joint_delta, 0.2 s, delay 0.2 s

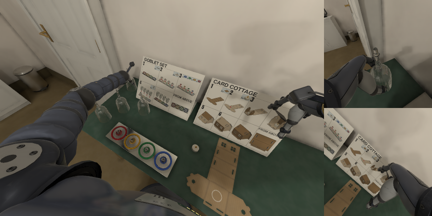R joints 82 71 -67 132 66 -85 59, 460 -260 335, 0 0 -100, 100 0 0, 96, tips 15 -13 123, 23 105 125, 6 106 126, -10 40 66, -21 39 60. L joints 60 39 -72 39 33 -40 108, 731 515 69, 47 -14 -87, -29 -96 0, 60, tips 15 -8 125, 24 -83 126, 6 -84 125, -10 -42 56, -22 -42 51. Torso joints 747. Base. Head 20 51. Camera 121 26 672, 59 21 -78, 34 -94 0

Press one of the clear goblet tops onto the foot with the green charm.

R500499500501499499502500t500500500i500501500m500500500r500500500l500500500 L513553512610495429511485t501472496i498513499m500516497r499498499l500500500 B500500500 E499500
